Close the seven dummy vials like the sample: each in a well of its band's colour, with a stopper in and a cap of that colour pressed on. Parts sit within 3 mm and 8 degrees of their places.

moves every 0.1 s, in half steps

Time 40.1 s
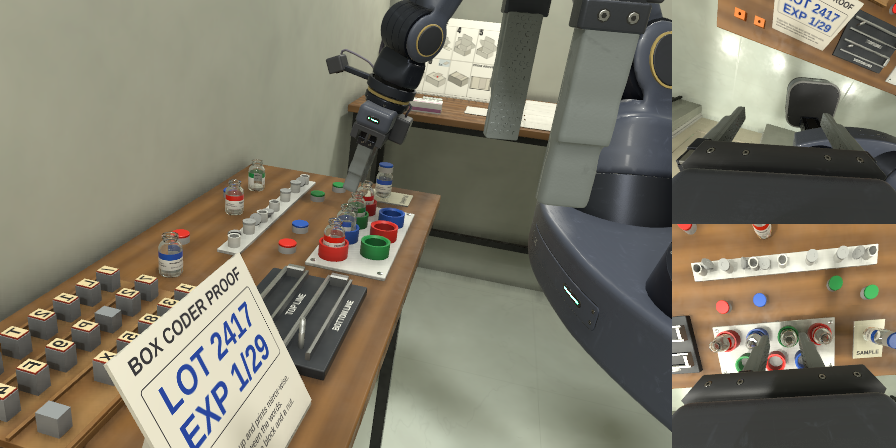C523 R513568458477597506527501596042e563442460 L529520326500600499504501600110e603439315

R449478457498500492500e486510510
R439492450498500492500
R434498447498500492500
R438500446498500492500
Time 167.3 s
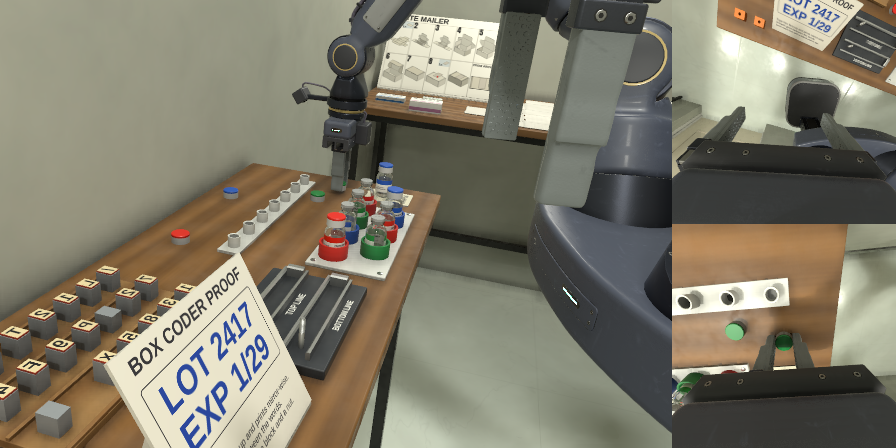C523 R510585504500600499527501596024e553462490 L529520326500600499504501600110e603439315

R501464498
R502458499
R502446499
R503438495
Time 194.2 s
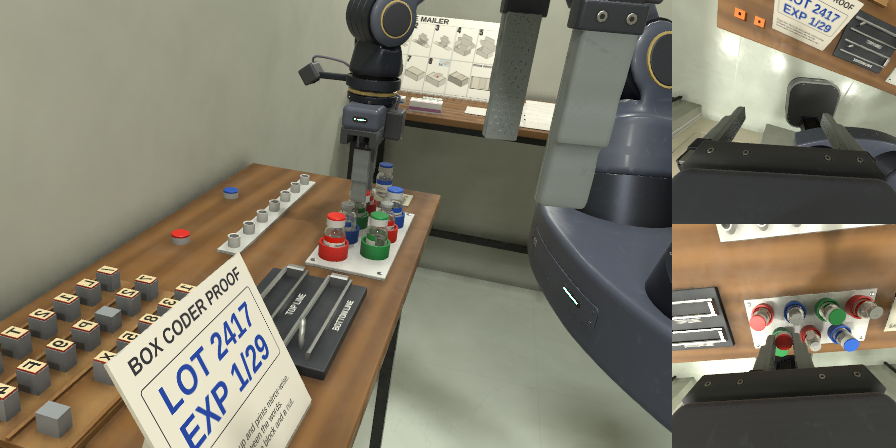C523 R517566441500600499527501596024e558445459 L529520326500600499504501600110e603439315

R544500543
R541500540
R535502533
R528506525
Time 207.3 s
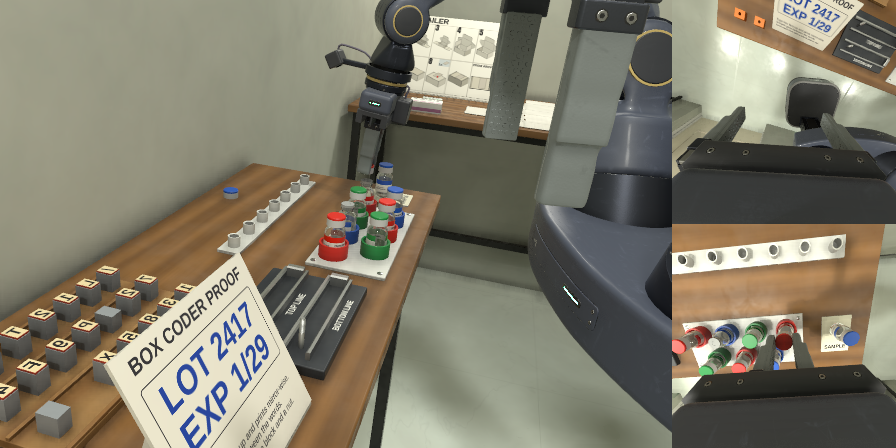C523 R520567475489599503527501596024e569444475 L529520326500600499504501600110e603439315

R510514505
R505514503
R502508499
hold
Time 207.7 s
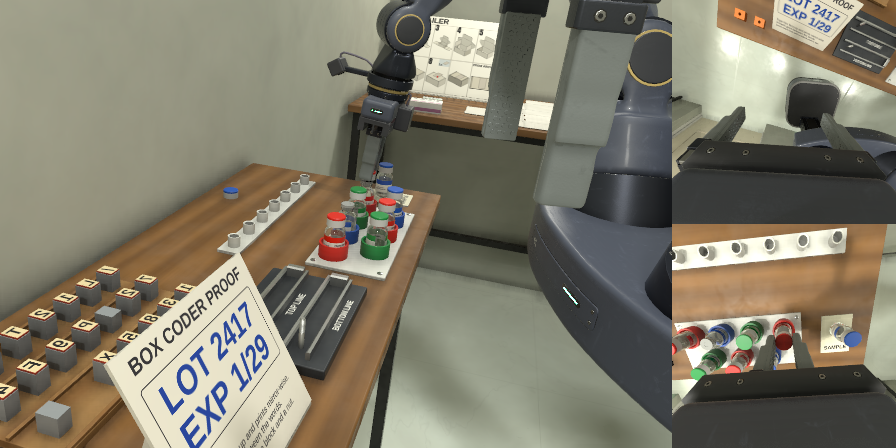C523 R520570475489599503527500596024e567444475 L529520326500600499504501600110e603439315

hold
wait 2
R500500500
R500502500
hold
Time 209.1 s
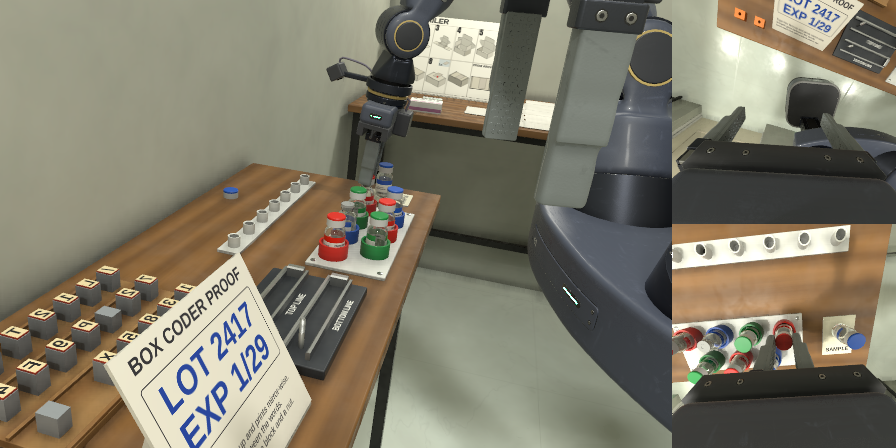C523 R520572475489599503527500596024e565445475 L529520326500600499504501600110e603439315

hold
hold
R502502499
R502504499
R502504499
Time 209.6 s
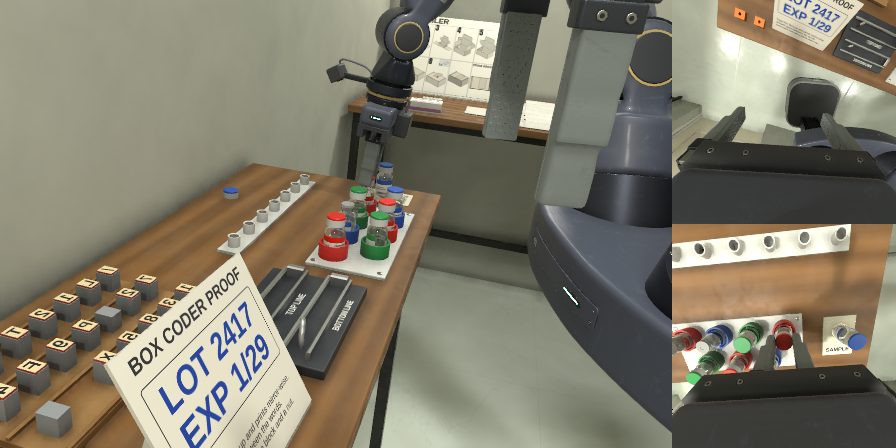C523 R520573475489599503527500596024e565446475 L529520326500600499504501600110e603439315

R500504500
R500504500
R502504499
R502506501
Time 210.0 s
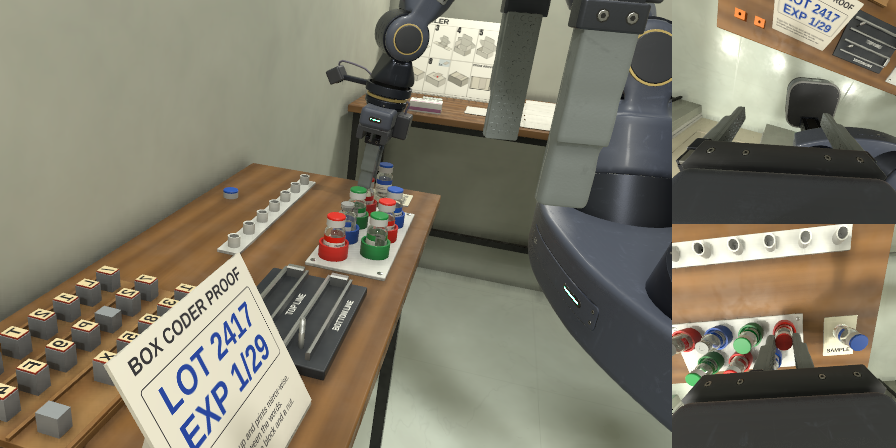C523 R520573475489599503527500596024e564446475 L529520326500600499504501600110e603439315

R502508501
R502510501
R502512501
R502514501
R502516501
hold
R504516501
hold
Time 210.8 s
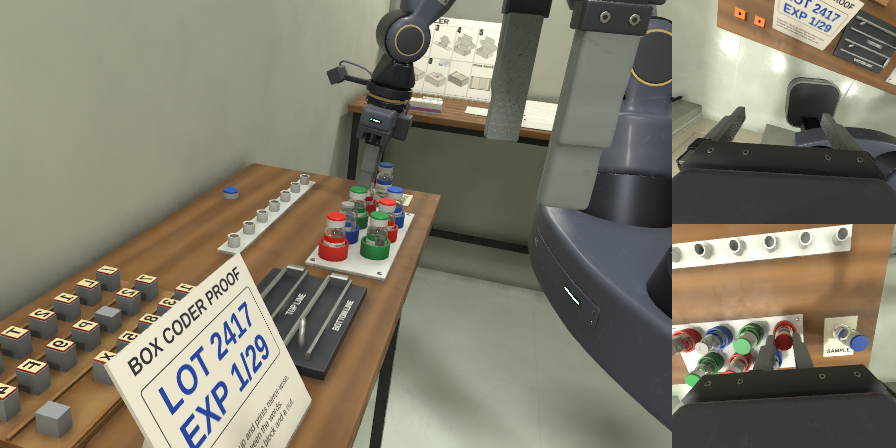C523 R520573475488599503527500596024e564446475 L529520326500600499504501600110e603439315

hold
R504510501
R502506501
R502502501
R502500499
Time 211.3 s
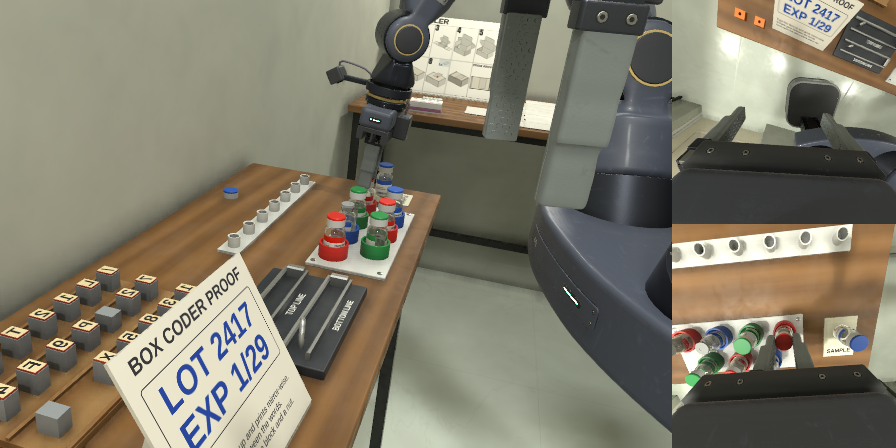C523 R520573475489599503527500596024e564446475 L529520326500600499504501600110e603439315

R502496499
R502494499
hold
hold
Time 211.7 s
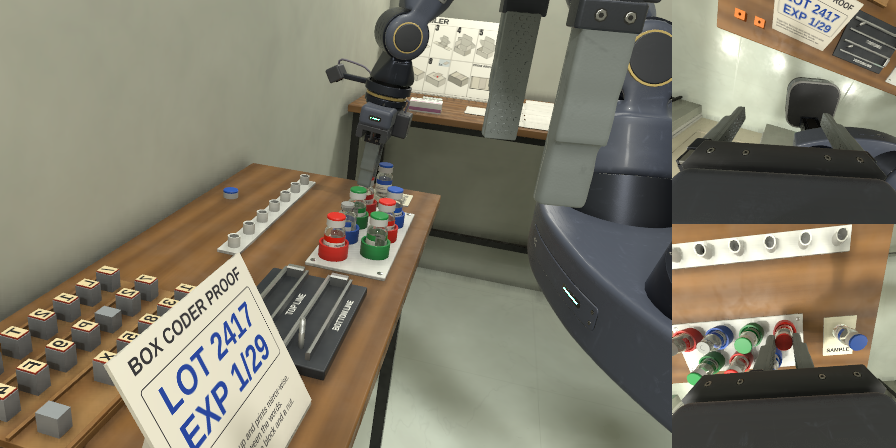C523 R520573475489599503527500596024e564446475 L529520326500600499504501600110e603439315

hold
R502500501
R502502501
hold
R502502499
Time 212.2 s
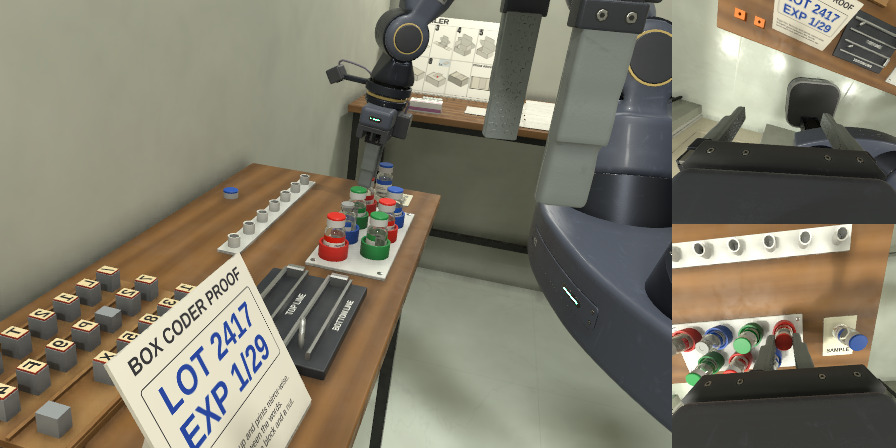C523 R520573475489599503527500596024e564446475 L529520326500600499504501600110e603439315

hold
R502500499500500500514
R502498501500500500511
hold
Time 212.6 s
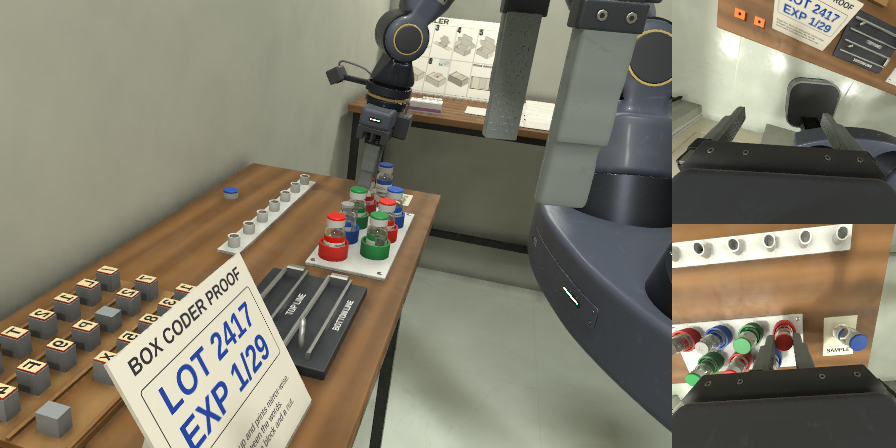C523 R520573475489599503527500596032e564446475 L529520326500600499504501600110e603439315

hold
R502500499
hold
hold
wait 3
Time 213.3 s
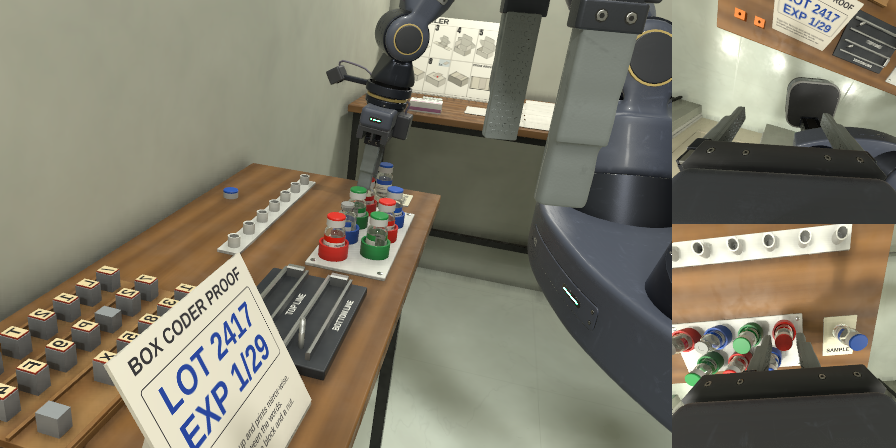C523 R520573475489599503527500596035e564446475 L529520326500600499504501600110e603439315

R502486499
R500472500
R490466501499500502500
R473466502
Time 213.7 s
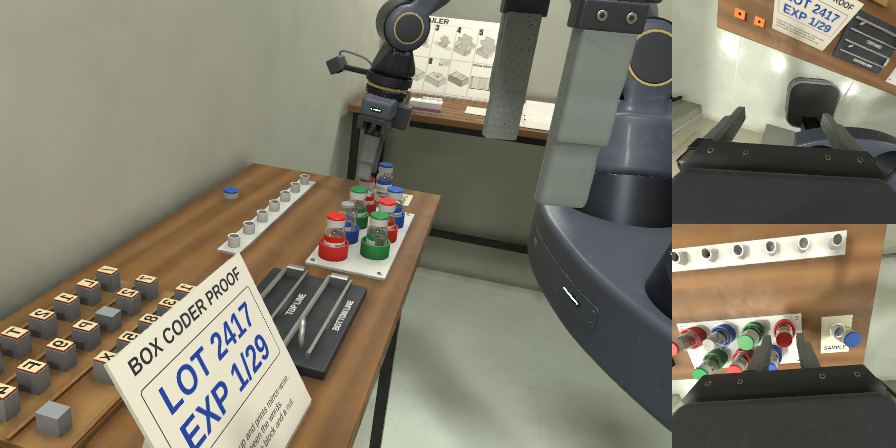C523 R519569475489599502527501596035e568444475 L529520326500600499504501600110e603439315

R450478509501500502500
R431492513501500504500
R419500516501500504500
R415502515501500504500
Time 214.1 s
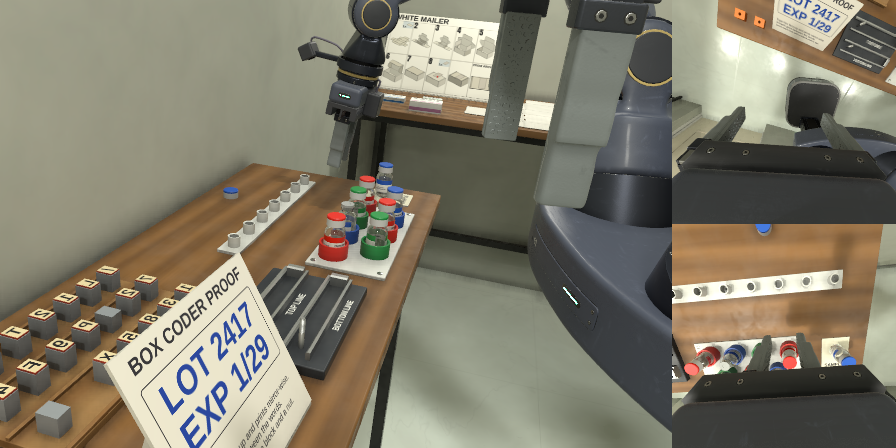C523 R505566478487599503527501596035e563447476 L529520326500600499504501600110e603439315

R410500515501500504500
R412498514501500504500
R415498515502500506500
R415498515502500506500
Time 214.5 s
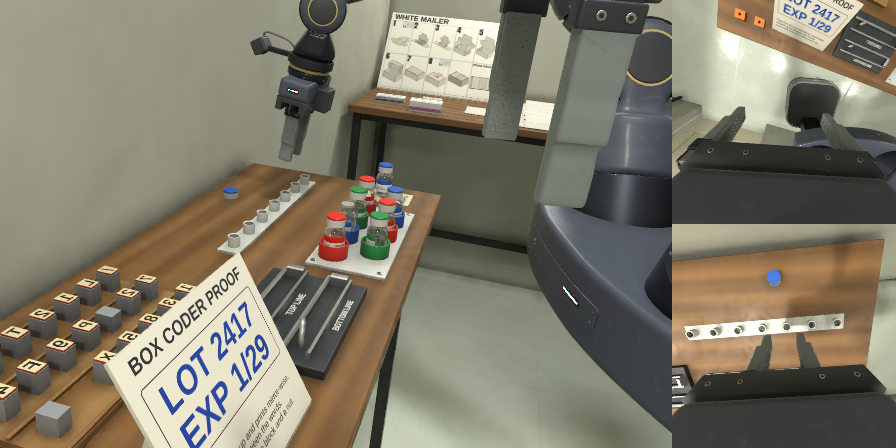C523 R486566481484599504527501596035e552454476 L529520326500600499504501600110e603439315

R415498515502500506500
R419500514
R432512510501500504500
R445528506
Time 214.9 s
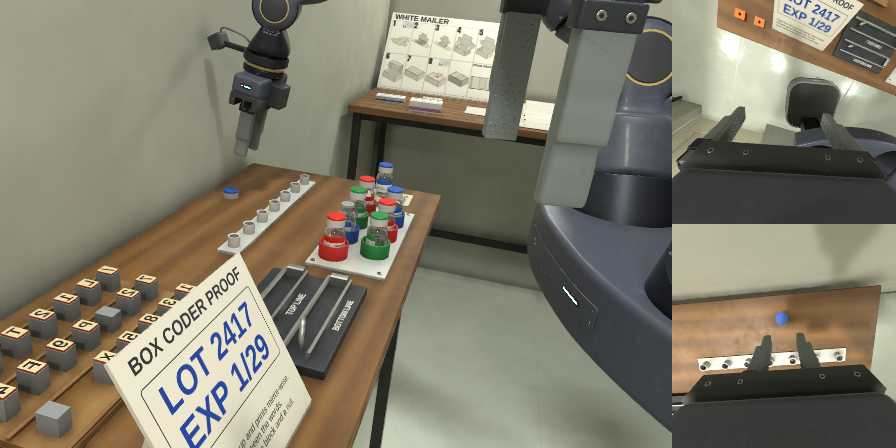C523 R468567484482598504527501596035e542463476 L529520326500600499504501600110e603439315

R468544504
R490552501
R500552500
R502544501501500502500
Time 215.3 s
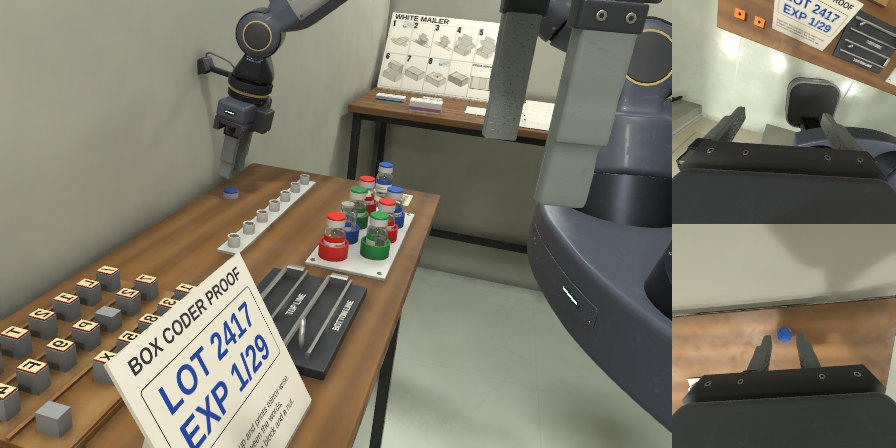C523 R464578484481598505527501596035e536471476 L529520326500600499504501600110e603439315

R502536501
R502528499
R502522499
R501514502
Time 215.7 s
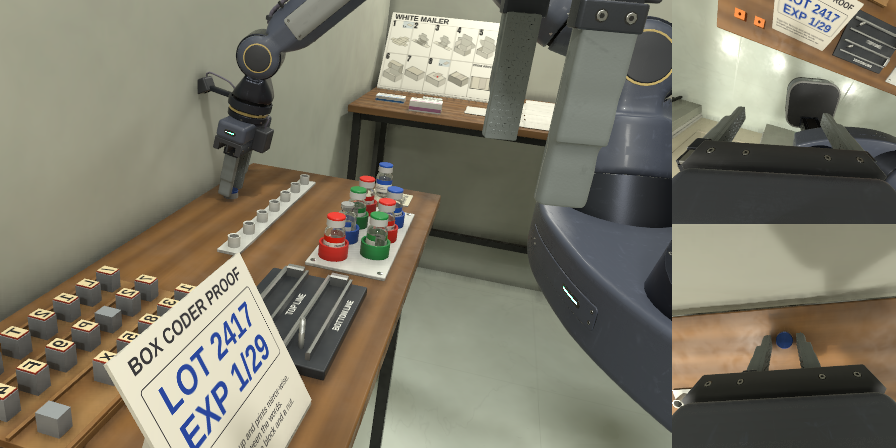C523 R464585484481598505527501596035e533475476 L529520326500600499504501600110e603439315

hold
R502500499
hold
hold
R502498499500500500492
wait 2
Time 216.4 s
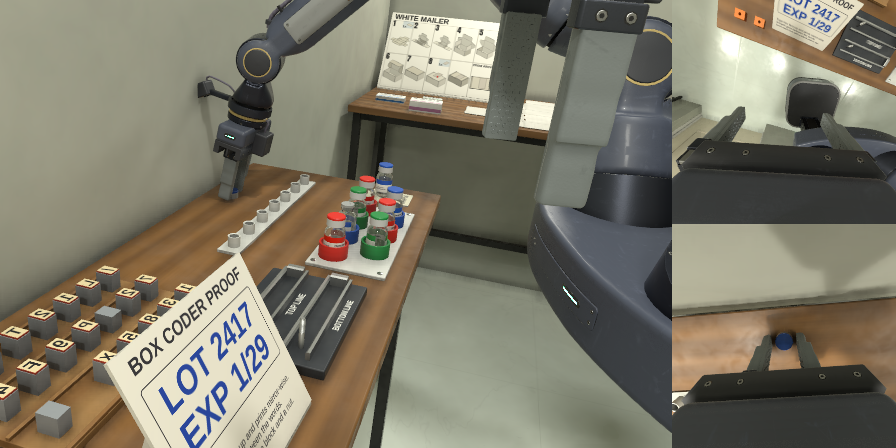C523 R464586484481598505527501596035e533475476 L529520326500600499504501600110e603439315

hold
R502500501500500500492
R502500501500500500492
hold
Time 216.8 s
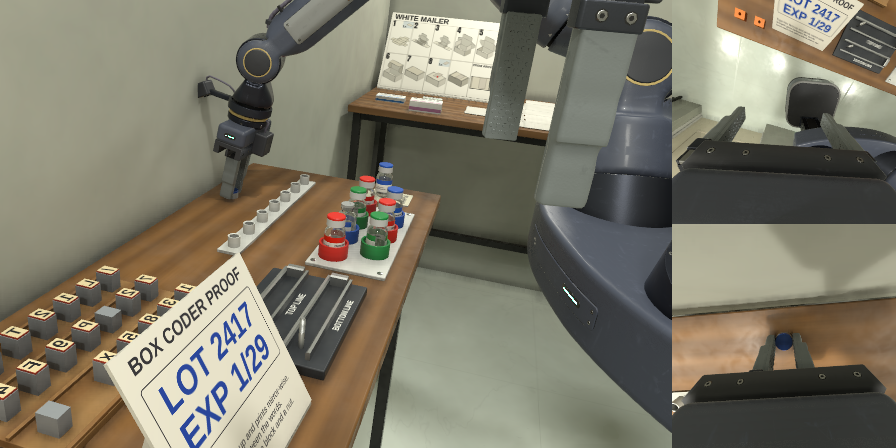C523 R464586485481598505527501596024e533475476 L529520326500600499504501600110e603439315

hold
R500500500500500500492
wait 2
R502488501
R502478501
R502466499
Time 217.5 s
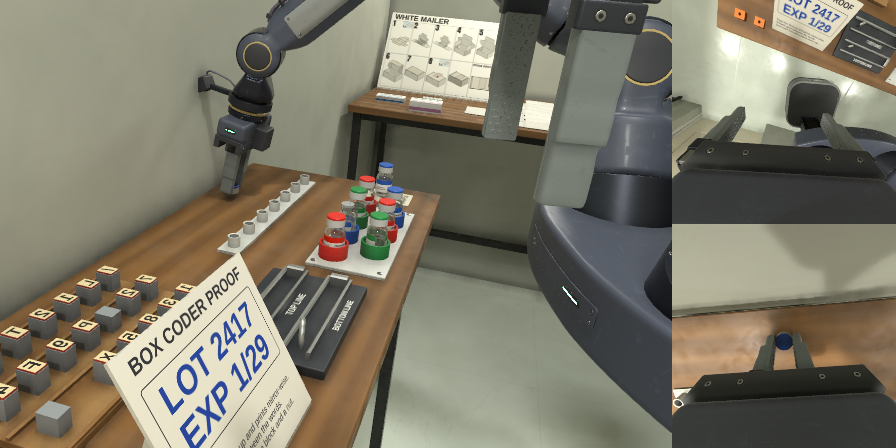C523 R464583485481598505527501596024e534474476 L529520326500600499504501600110e603439315

R504458499
R504444499
R505438494
R518440484
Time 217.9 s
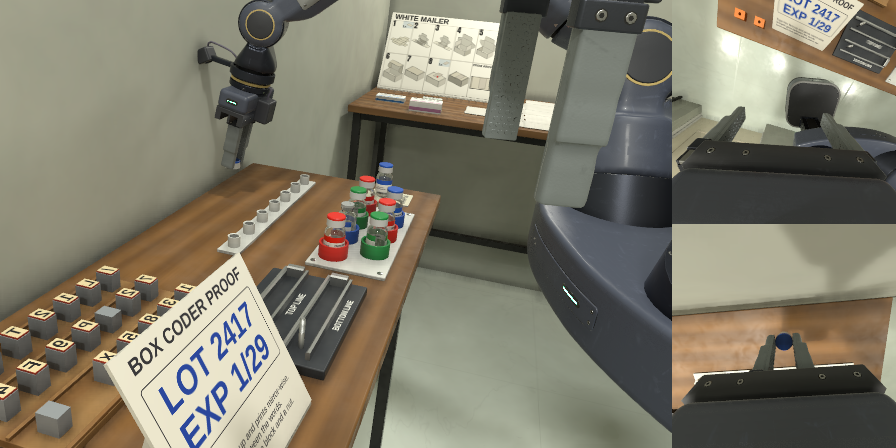C523 R465571484481598505527501596024e538467476 L529520326500600499504501600110e603439315

R536454473
R550472460
R563490452
R566498449
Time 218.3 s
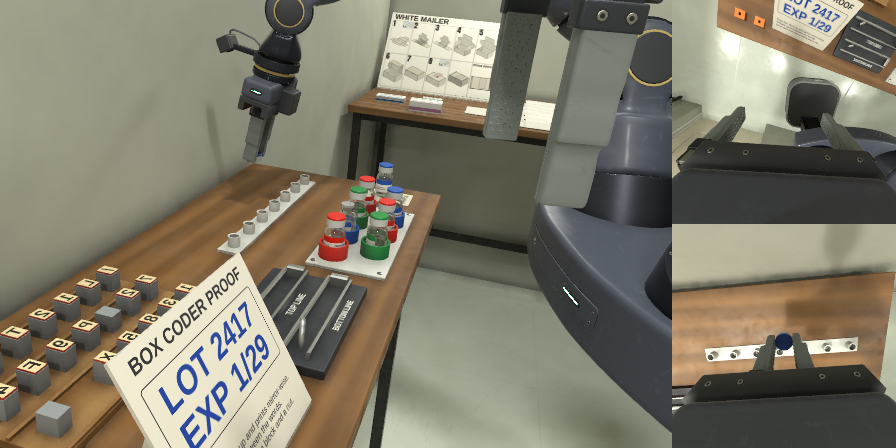C523 R476566475481598505527501596024e545458472 L529520326501600499504501600110e603439315

R570500448
R568500450
R567498451
R565498451
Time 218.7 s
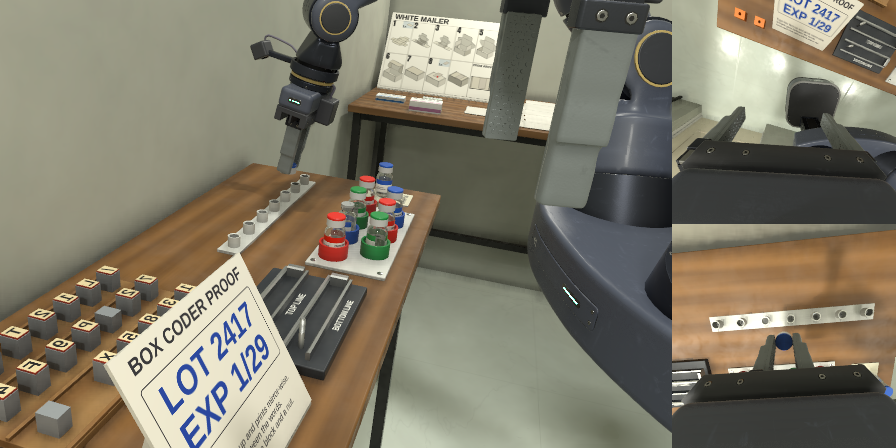C523 R490566464481598505527501596024e552450466 L529520326500600499504501600110e603439315

R563500452e527476479
R559498455
R555498460
R551500462
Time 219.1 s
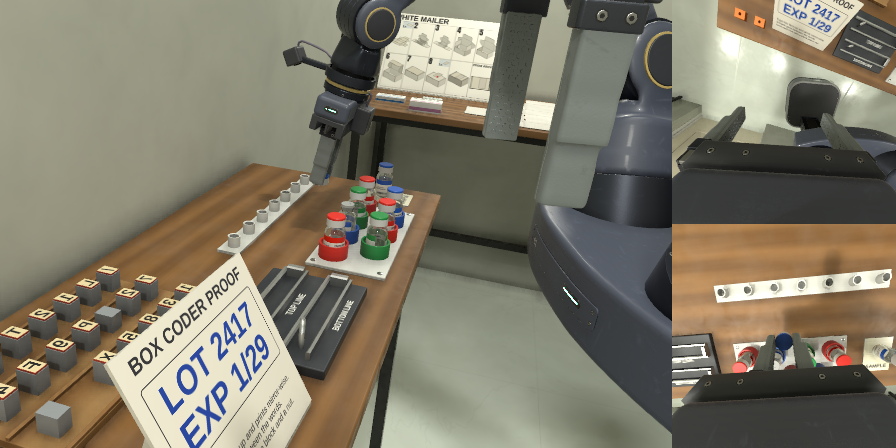C523 R503566454481598505527500596024e558445461 L529520326500600499504501600110e603439315

R545500463
R539500469
R534502475
R526506482
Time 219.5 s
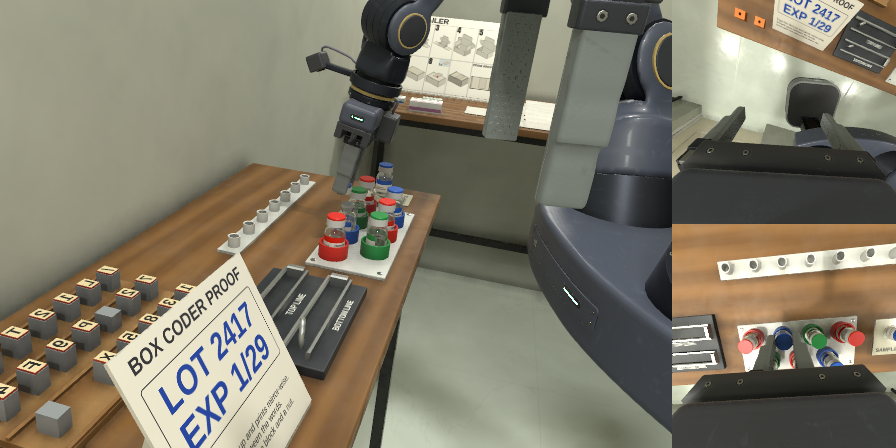C523 R510567447481598505527500596024e561443456 L529520326500600499504501600110e603439315

R517512488
R509514495
R506514498
hold
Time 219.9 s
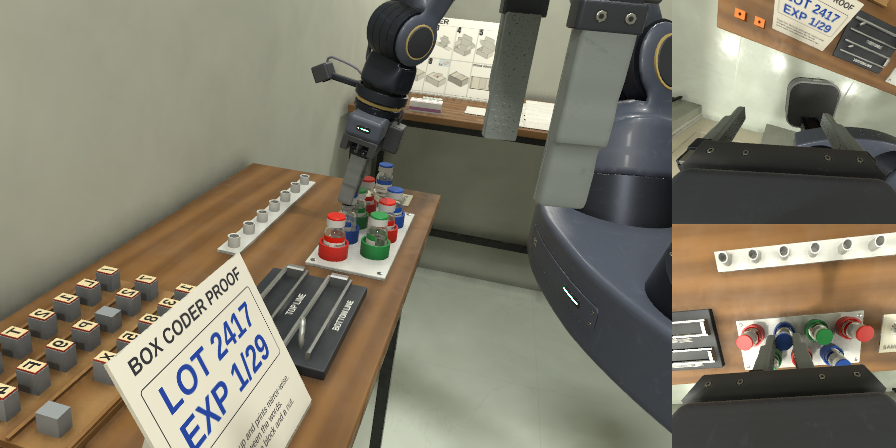C523 R512570446481598505527500596024e559443453 L529520326500600499504501600110e603439315

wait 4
R501500502
hold
R501502502
R502504499
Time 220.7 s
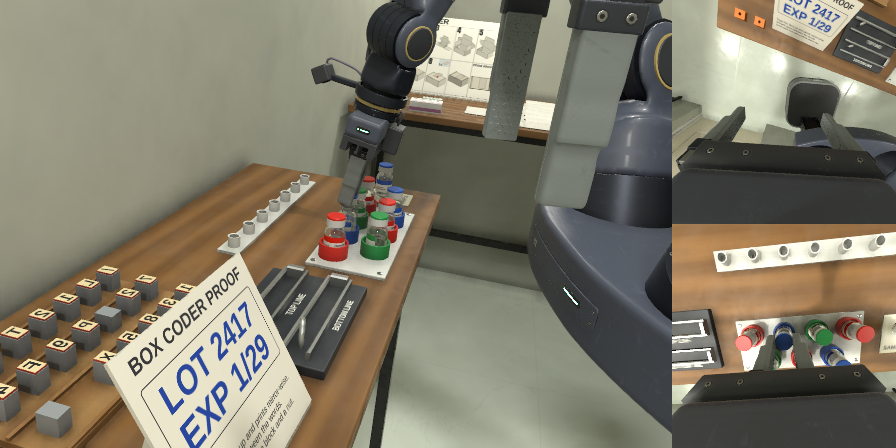C523 R512570446481598505527501596024e559444453 L529520326500600499504501600110e603439315

R502504499
R502504499
R502504501
R502504501
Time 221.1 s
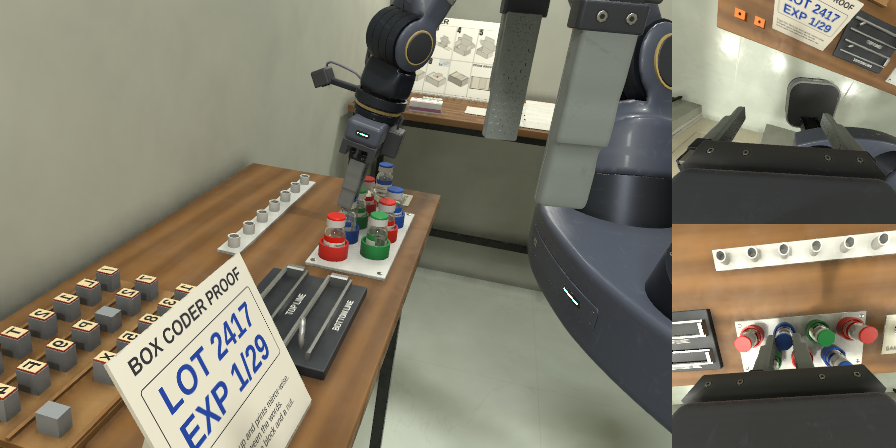C523 R512571446481598505527501596024e558444452 L529520326500600499504501600110e603439315

hold
hold
hold
R502500499
R502502499
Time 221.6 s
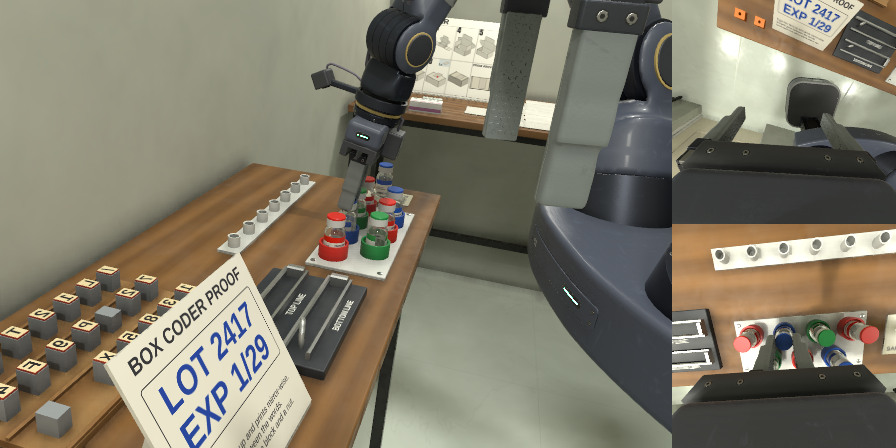C523 R512572446481598505527501596024e557445452 L529520326500600499504501600110e603439315

R502504499
R502504499
R502504501
R502504501
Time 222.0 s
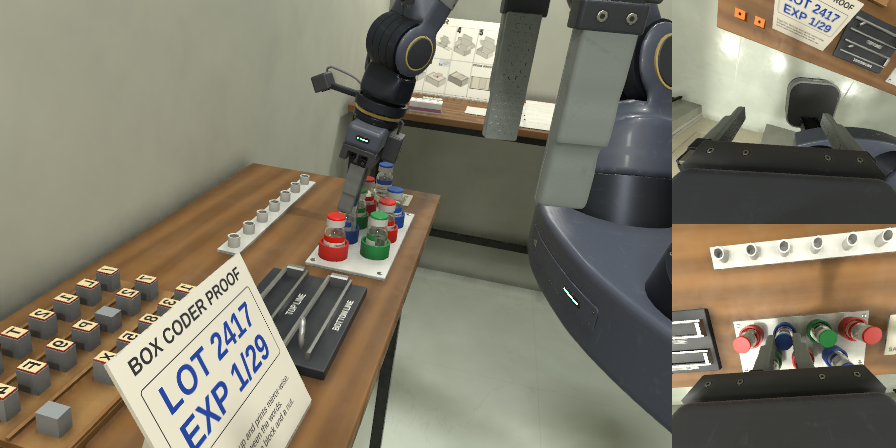C523 R512573446481598505527501596024e557445451 L529520326500600499504501600110e603439315

R502504501
R502508499
R502510499
R500512500
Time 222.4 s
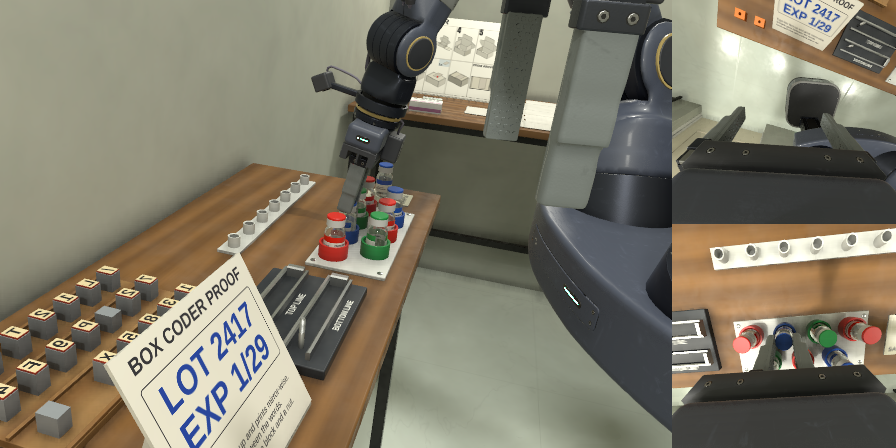C523 R512573446481598505527500596024e556445451 L529520326500600499504501600110e603439315

R501514502
R502516501
hold
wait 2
R502510501
